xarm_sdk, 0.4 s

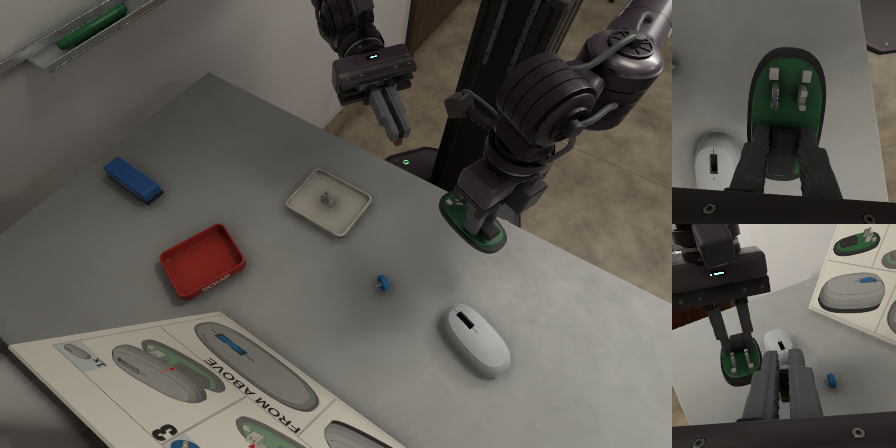R 390 52 176, 46 87 -20, 88 -47 -2, 7. L 391 206 111, 0 0 -100, -97 23 0, 21. Camera 749 275 595, -38 -37 -85, -68 73 -1
right.set_servo_cartesian([389.8, 51.6, 175.9, -174.6, -78.2, 56.8])
right.set_gripper_position(53)
left.set_servo_cartesian([390.8, 206.4, 111.3, -179.9, -0.1, -103.0])
left.set_gripper_position(162)

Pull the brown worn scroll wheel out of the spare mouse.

right.set_servo_cartesian([400.4, 14.2, 172.2, -170.8, -71.3, 44.2])
right.set_gripper_position(0)
left.set_servo_cartesian([393.4, 226.7, 96.9, -180.0, -0.2, -103.9])
left.set_gripper_position(1)
